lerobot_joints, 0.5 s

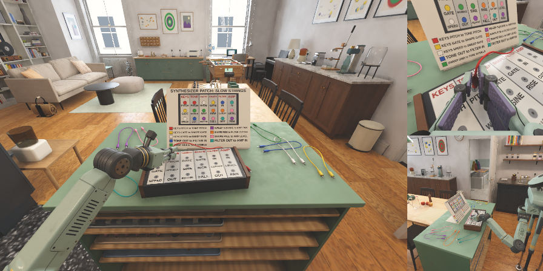R joints -87 72 70 119 95 52 2, 774 113 103, 78 -45 -44, -50 -87 0, 11. Torso joints 588. Base. Head -1 31. Camera 245 -3 491, 86 -2 -51, -2 -100 0
{"j1.pos": -86.7, "j2.pos": 71.8, "j3.pos": 69.8, "j4.pos": 119.4, "j5.pos": 94.8, "j6.pos": 52.0, "j7.pos": 2.5, "grip.pos": 9, "t1.pos": 587.9, "forward.pos": 0.0, "left.pos": 0.0, "turn_left.pos": 0.0, "pan.pos": -1.3, "tilt.pos": 31.0}

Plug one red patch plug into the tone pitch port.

{"j1.pos": -82.4, "j2.pos": 80.6, "j3.pos": 69.3, "j4.pos": 115.2, "j5.pos": 90.9, "j6.pos": 60.8, "j7.pos": -1.2, "grip.pos": 0, "t1.pos": 587.3, "forward.pos": 0.0, "left.pos": 0.0, "turn_left.pos": 0.0, "pan.pos": -1.3, "tilt.pos": 31.0}
